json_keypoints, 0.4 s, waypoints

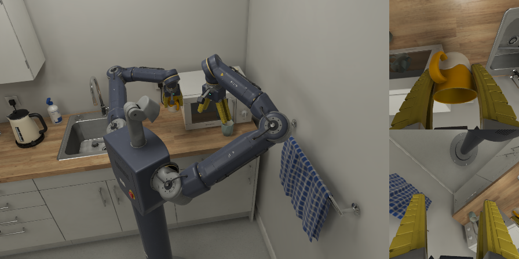R 351 -101 1403, 0 0 -100, -16 99 0, 110. L 462 412 1178, 17 30 -94, -87 50 0, 73. Camera -364 -940 2176, 46 64 -61, 79 -61 -5
{"right": {"points": [351.4, -101.7, 1522.7, 361.4, -165.7, 1402.6, 341.1, -37.1, 1402.9]}, "left": {"points": [441.6, 376.5, 1290.8, 422.0, 435.3, 1178.0, 502.8, 389.2, 1178.3]}}

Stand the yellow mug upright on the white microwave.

{"right": {"points": [351.2, -101.4, 1522.8, 361.3, -165.5, 1402.7, 341.0, -36.9, 1402.9]}, "left": {"points": [476.4, 391.4, 1366.7, 467.7, 450.5, 1254.2, 535.6, 399.0, 1254.2]}}
